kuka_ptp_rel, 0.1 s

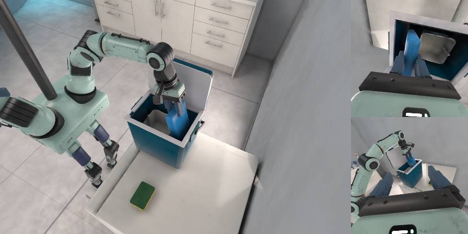R joints -4 -54 -23 126 41 61 104, 194 -252 446, 76 64 -13, 64 -77 -6, 94. L joints -42 50 -58 44 21 83 90, 556 77 285, 25 -1 -97, -97 2 -25, 30. Torso joints 340. Camera 761 -360 877, -26 55 -79, 89 45 3

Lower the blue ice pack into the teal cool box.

R: PTP_REL {A1 -0.03, A2 0.08, A3 -0.04, A4 -0.01, A5 0.01, A6 -0.04, A7 -0.04}
L: PTP_REL {A1 2.07, A2 1.88, A3 0.98, A4 -2.35, A5 0.50, A6 0.94, A7 0.25}
L: GRIP(0.5)
